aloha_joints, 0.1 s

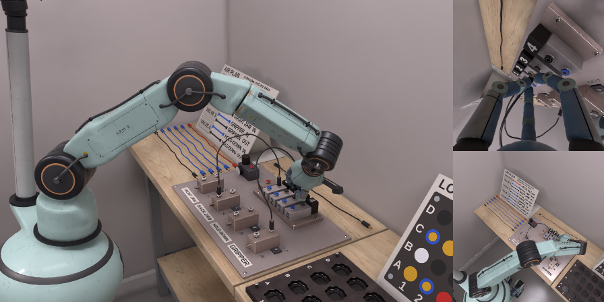R joints 38 44 72 48 74 129, 539 -232 96, 29 58 -76, -96 21 -21, 12, tips 0 -3 144, 16 10 146, -17 10 152. Torso joints 255. Camera -279 -1015 755, 53 73 -44, 81 -59 -2
[0.665, 0.770, 1.265, 0.831, 1.289, 2.247, 0.08, 0.000, -0.003, 0.144, 0.016, 0.010, 0.146, -0.017, 0.010, 0.152, 0.255]

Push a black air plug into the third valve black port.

[0.666, 0.780, 1.262, 0.832, 1.285, 2.242, 0.00, 0.000, 0.003, 0.141, 0.017, 0.009, 0.146, -0.006, 0.001, 0.147, 0.255]
